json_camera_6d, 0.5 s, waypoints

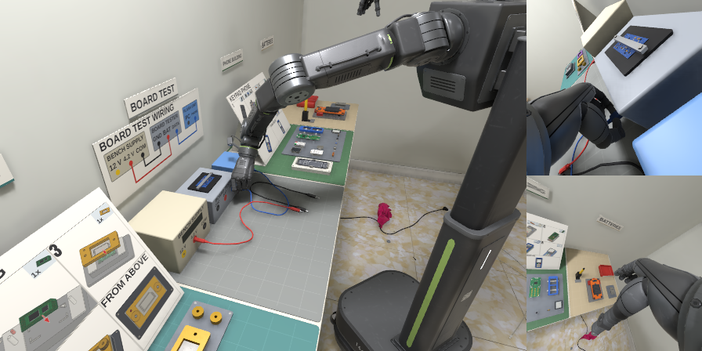R 408 -629 1177, 1 85 52, -46 -46 76, 81, tips 13 -10 103, 18 89 104, 3 89 105, -11 90 102, -24 88 86. L -76 52 993, 1 85 52, 31 -50 81, 2, tips 15 -28 90, 15 -48 92, 5 -38 53, -9 -36 47, -18 -35 43. Base. Camera 596, -1 -85 -52
{"right": {"position": [0.408, -0.629, 1.177], "rotation": [-0.886, 0.247, -0.393, -0.464, -0.456, 0.759], "gripper": 0.081, "thumb": [0.013, -0.010, 0.103], "index": [0.018, 0.089, 0.104], "middle": [0.003, 0.089, 0.105], "ring": [-0.011, 0.090, 0.102], "little": [-0.024, 0.088, 0.086]}, "left": {"position": [-0.076, 0.052, 0.993], "rotation": [-0.952, -0.154, 0.265, 0.306, -0.496, 0.813], "gripper": 0.002, "thumb": [0.015, -0.028, 0.090], "index": [0.015, -0.048, 0.092], "middle": [0.005, -0.038, 0.053], "ring": [-0.009, -0.036, 0.047], "little": [-0.018, -0.035, 0.043]}, "base": [0.000, 0.000, 0.000]}

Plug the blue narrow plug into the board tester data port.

{"right": {"position": [0.407, -0.629, 1.178], "rotation": [-0.886, 0.247, -0.393, -0.464, -0.456, 0.759], "gripper": 0.081, "thumb": [0.013, -0.010, 0.103], "index": [0.018, 0.089, 0.104], "middle": [0.003, 0.089, 0.105], "ring": [-0.011, 0.090, 0.102], "little": [-0.024, 0.088, 0.086]}, "left": {"position": [-0.080, 0.051, 0.994], "rotation": [-0.952, -0.155, 0.264, 0.306, -0.496, 0.813], "gripper": 0.000, "thumb": [0.017, -0.039, 0.085], "index": [0.018, -0.037, 0.085], "middle": [0.005, -0.038, 0.052], "ring": [-0.009, -0.036, 0.047], "little": [-0.018, -0.034, 0.043]}, "base": [0.000, 0.000, 0.000]}
